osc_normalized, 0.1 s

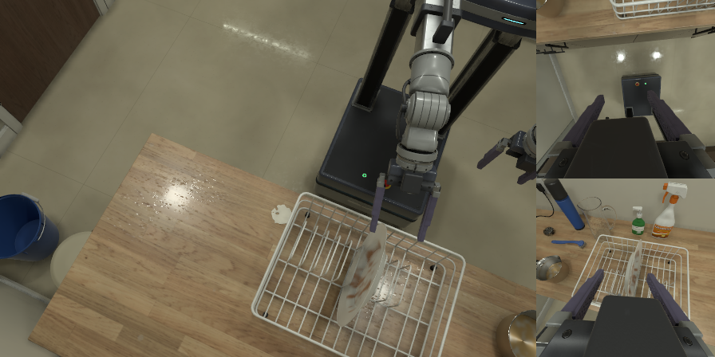R 731 -16 1222, 67 20 -71, 18 -98 -11, 80. L 484 170 1154, -1 0 -100, 0 -100 0, 80. Camera 1030 -167 2047, -33 -14 -93, -40 92 1

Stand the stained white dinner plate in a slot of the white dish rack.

[-0.048, 0.008, 0.048, 0.002, -0.065, 0.005, -0.99, 0.000, 0.000, 0.000, 0.000, 0.000, 0.000, -1.00]
